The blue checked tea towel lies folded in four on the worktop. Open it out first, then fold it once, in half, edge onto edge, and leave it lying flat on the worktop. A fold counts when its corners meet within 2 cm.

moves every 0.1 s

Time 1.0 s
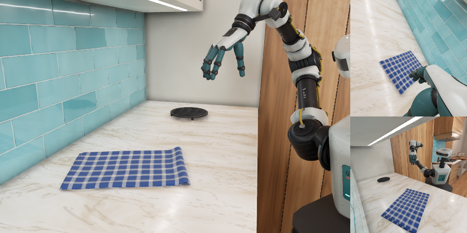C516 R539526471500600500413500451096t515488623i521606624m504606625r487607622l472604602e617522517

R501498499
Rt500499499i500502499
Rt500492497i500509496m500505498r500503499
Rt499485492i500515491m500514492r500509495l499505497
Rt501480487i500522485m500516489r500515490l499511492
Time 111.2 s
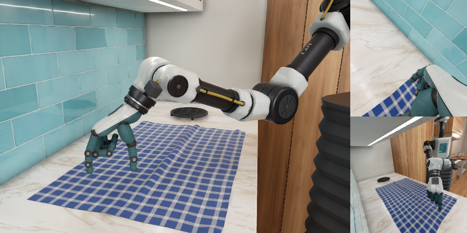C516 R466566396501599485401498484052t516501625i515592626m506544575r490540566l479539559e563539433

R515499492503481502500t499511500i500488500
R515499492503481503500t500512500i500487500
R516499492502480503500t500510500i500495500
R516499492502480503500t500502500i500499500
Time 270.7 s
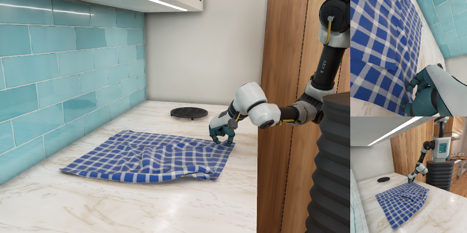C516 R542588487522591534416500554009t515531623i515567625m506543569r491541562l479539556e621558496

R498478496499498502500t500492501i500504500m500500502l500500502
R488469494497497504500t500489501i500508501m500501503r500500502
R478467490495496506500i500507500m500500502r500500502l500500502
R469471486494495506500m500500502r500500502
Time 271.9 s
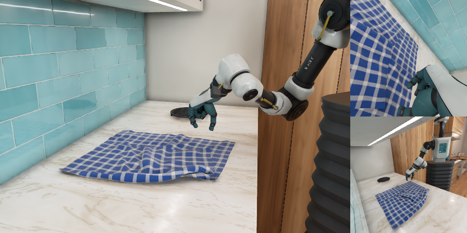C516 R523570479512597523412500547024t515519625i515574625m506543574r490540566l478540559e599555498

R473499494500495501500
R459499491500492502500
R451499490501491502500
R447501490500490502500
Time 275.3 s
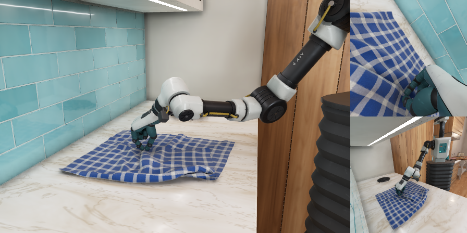C516 R476587474503597524401499515000t516540622i517555623m507543565r490541558l478541553e575552481

Rm500501498r500501498
Rt501513495l500501499
Rt501514495i502487495m500501499r500501499
Rr499501499
hold
R501497500i503486494
R501495501t502514494
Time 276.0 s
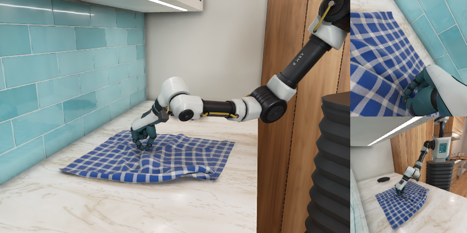C516 R476587475503597524401499515000t516541623i517555624m507545563r489543556l478542551e575552481

R502492502
R502490504
R503488506
R503488508
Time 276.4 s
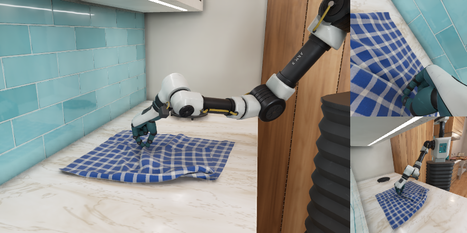C516 R476584476503597524401499515000t517540623i518555624m507545563r489543556l478542551e575551484

hold
R501495502
hold
R501498499
hold
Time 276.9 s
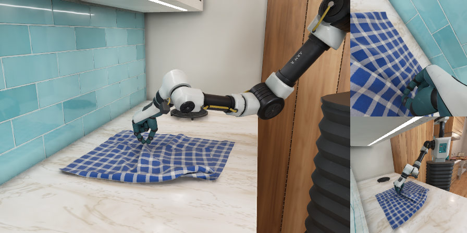C516 R476582478503597524401499515000t517540623i518555624m507545563r489543556l478542551e575550486

hold
R503498507500502500500
R505498515500503500500
R507498520500505500500
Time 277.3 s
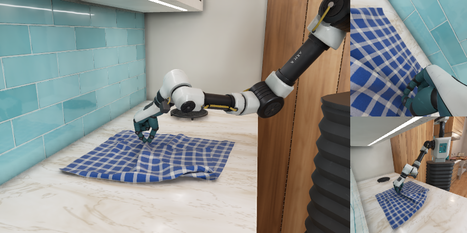C516 R477582481503597524401499517000t517540623i518555624m507545563r489543556l478542551e575549489

R508499520500505500500
R507498520500505500500
R507498520500505500500
R508499520500505500500
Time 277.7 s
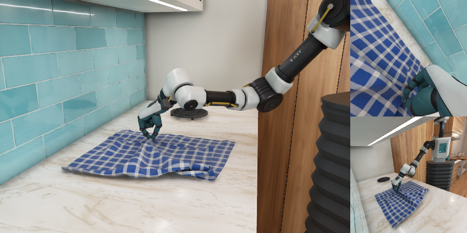C516 R480582490505597523403499525000t517540623i518555624m507545563r489543556l478542551e577547497

R508499519500505500500
R507499520500506499500
R507499519500506499500
R507499518501505500500
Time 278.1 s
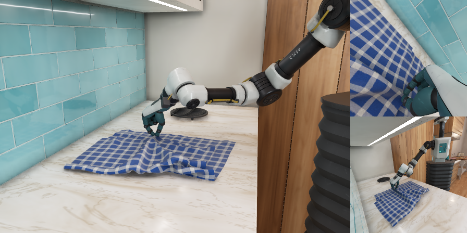C516 R483582498508597523405500532000t517540623i518555624m507545563r489543556l478542551e579543504

R507499515501504500500
R504498509
hold
hold
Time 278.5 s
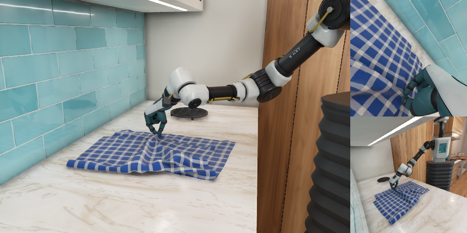C516 R484582502508597523406500535000t516540623i518555624m507545563r489543556l478542551e580541508

hold
hold
hold
R504498505500502500500
R508498511500505500500
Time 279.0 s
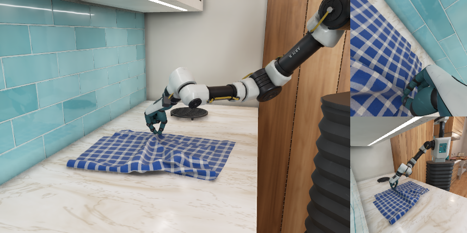C516 R485582503509597523407500537000t516540623i518555624m507545563r489543556l478542551e580541509

R510498515500506500500
R510499515500506500500
R510499515500506500500
R510499515500506500500
